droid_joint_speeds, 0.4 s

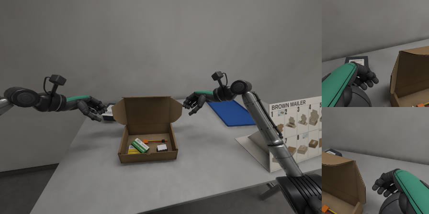R joints 37 41 -3 105 69 -81 32, 551 -228 996, -3 60 -80, 100 3 -2, 50, tips 15 14 124, 21 79 125, 4 79 125, -13 80 122, -28 82 109. L joints 73 64 -59 104 89 -50 42, 567 171 995, -5 -60 -80, -100 7 1, 50, tips 15 -14 124, 21 -79 125, 4 -79 125, -13 -80 122, -28 -82 110. Torso joints 225. Base. Head -10 26. Camera 156 -16 1294, 81 -16 -56, -17 -98 3

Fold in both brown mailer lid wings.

[0.66, -0.17, -0.48, -0.68, 0.12, -0.33, -0.59, 0.48, 0.000, 0.000, 0.000, 0.000, 0.000, 0.000, 0.000, 0.000, 0.000, 0.000, 0.000, 0.000, 0.000, 0.000, 0.000, 0.24, -0.57, -0.03, -0.74, 0.26, -0.60, -0.85, 0.48, 0.000, 0.000, 0.000, 0.000, 0.000, 0.000, 0.000, 0.000, 0.000, 0.000, 0.000, 0.000, 0.000, 0.000, 0.000, 0.000, 0.000, 0.000, 0.000, 0.00, 0.00]
